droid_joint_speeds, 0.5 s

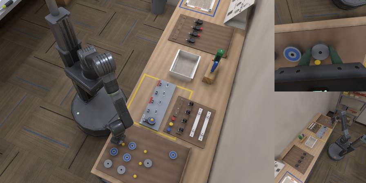R joints 20 56 80 0 44 -37, 546 -251 801, 0 0 -100, -28 96 0, 49. Torso joints 455. Base. Camera 918 -520 2189, -32 39 -86, 77 64 0

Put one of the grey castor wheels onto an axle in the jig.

[-0.02, -0.10, 0.01, 0.00, 0.09, 0.02, 0.67, 0.000, 0.000, 0.000, 0.000]
